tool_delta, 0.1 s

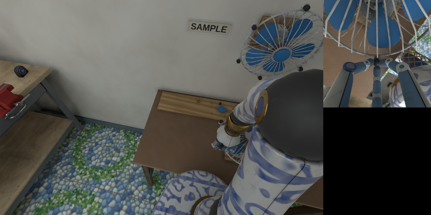R 268 634 283, 3 100 2, -25 3 -97, 11, tips 0 -16 147, 12 7 146, -8 4 144. Base. Camera 1548, 0 78 63, 100 0 0

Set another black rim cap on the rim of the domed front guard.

R500500504500500500489t500505498i496494498m500500500 B500500500
